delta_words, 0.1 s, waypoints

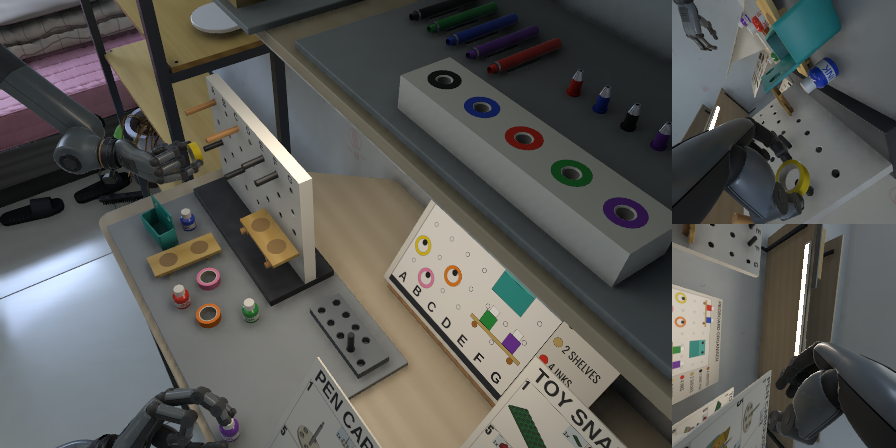R -151 742 335, 98 1 -20, 14 -77 63, 27, tips 17 25 123, 26 69 125, 6 68 125, -13 40 67. L -295 776 930, 85 0 52, -52 0 85, 24, tips 18 -17 124, 26 -71 125, 6 -45 63, -14 -43 57. Camera 921, 0 73 69, 100 0 0

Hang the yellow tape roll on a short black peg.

R away 1 tipaway 0 close 1t500499500i500500500m500500500r500501499 L right 2 away 2 tipaway 0 close 15t502486498i499512497m500500500r500500500
